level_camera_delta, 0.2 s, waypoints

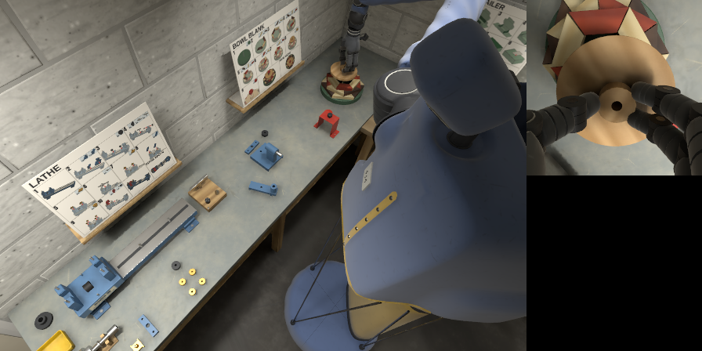R 409 1071 1332, 0 100 -1, 26 -1 -96, 28, tips 0 -25 176, 15 26 177, -15 24 177. Base. Camera 2106, 0 84 54, 100 0 0

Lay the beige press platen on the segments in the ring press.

R515503517501500500485t500516494i500487496m500487496
